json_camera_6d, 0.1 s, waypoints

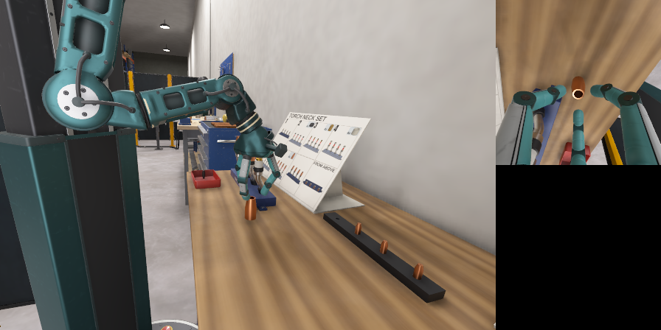R 9 63 561, -5 96 26, -99 -2 -12, 45, tips 0 -31 153, 27 16 153, -27 15 152. Base. Camera 283, 4 -97 -26
{"arm": {"position": [0.009, 0.063, 0.561], "rotation": [0.109, 0.265, -0.958, -0.993, -0.019, -0.119], "gripper": 0.045, "thumb": [0.000, -0.031, 0.153], "index": [0.027, 0.016, 0.153], "middle": [-0.027, 0.015, 0.152]}, "base": [0.000, 0.000, 0.000]}

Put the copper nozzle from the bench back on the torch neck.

{"arm": {"position": [0.010, 0.075, 0.563], "rotation": [0.110, 0.263, -0.958, -0.993, -0.018, -0.118], "gripper": 0.045, "thumb": [0.000, -0.031, 0.153], "index": [0.027, 0.015, 0.153], "middle": [-0.027, 0.016, 0.152]}, "base": [0.000, 0.000, 0.000]}
